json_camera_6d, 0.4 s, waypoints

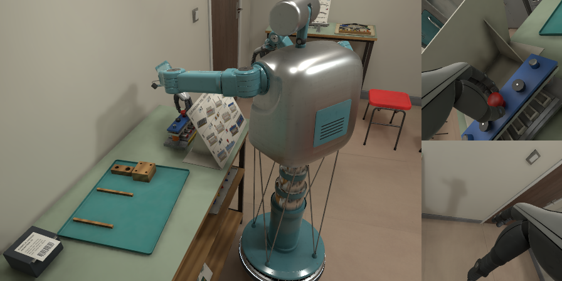R 267 -405 1734, 3 82 57, -50 -48 72, 96, tips 15 -12 123, 21 106 124, 4 106 125. L -134 -142 1566, 3 82 57, -85 -27 45, 27, tips 15 -25 124, 24 -67 126, 7 -67 126. Base. Camera 898, -3 -82 -57
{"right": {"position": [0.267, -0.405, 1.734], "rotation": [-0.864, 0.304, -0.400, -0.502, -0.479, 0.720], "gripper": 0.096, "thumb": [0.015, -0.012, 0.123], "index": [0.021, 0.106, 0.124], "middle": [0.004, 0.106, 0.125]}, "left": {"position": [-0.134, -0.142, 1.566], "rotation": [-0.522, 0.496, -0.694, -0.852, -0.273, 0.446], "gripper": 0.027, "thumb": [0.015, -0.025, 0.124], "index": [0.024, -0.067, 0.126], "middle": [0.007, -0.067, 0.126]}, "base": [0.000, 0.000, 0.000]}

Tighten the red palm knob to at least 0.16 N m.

{"right": {"position": [0.267, -0.405, 1.734], "rotation": [-0.864, 0.304, -0.401, -0.502, -0.479, 0.720], "gripper": 0.096, "thumb": [0.015, -0.012, 0.123], "index": [0.021, 0.106, 0.124], "middle": [0.004, 0.106, 0.125]}, "left": {"position": [-0.134, -0.142, 1.566], "rotation": [-0.759, 0.389, -0.523, -0.651, -0.413, 0.637], "gripper": 0.007, "thumb": [0.019, -0.058, 0.112], "index": [0.022, -0.052, 0.120], "middle": [0.006, -0.052, 0.118]}, "base": [0.000, 0.000, 0.000]}
